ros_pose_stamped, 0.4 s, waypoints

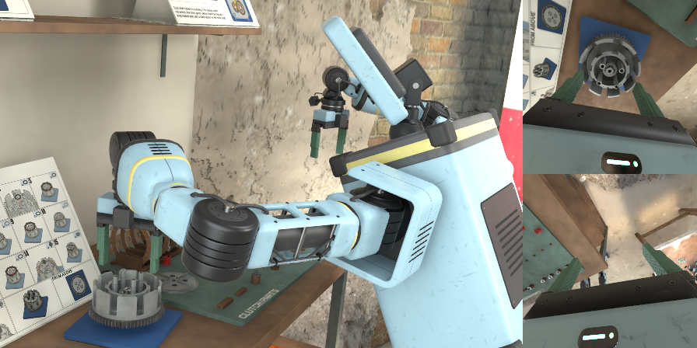R 480 -386 223, 0 0 -100, -16 -99 0, 110. L 437 458 132, 0 0 -100, -93 -36 0, 88. Base. Camera -372 1327 602, 51 -83 -24, -83 -54 9
right_pose: {position: {x: 0.4802, y: -0.3863, z: 0.2233}, orientation: {x: -0.997, y: 0.080, z: -0.001, w: 0.001}}
right_gripper: {position: 0.1100}
left_pose: {position: {x: 0.4367, y: 0.4579, z: 0.1323}, orientation: {x: 0.824, y: -0.567, z: -0.002, w: 0.000}}
left_gripper: {position: 0.0885}
base: {forward: 0.0000, left: 0.0000, turn_left: 0.000}

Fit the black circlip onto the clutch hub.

right_pose: {position: {x: 0.4804, y: -0.3863, z: 0.2232}, orientation: {x: -0.997, y: 0.080, z: -0.001, w: 0.001}}
left_pose: {position: {x: 0.4399, y: 0.4547, z: 0.1343}, orientation: {x: 0.836, y: -0.549, z: -0.002, w: 0.000}}
left_gripper: {position: 0.0825}
base: {forward: 0.0000, left: 0.0001, turn_left: 0.000}
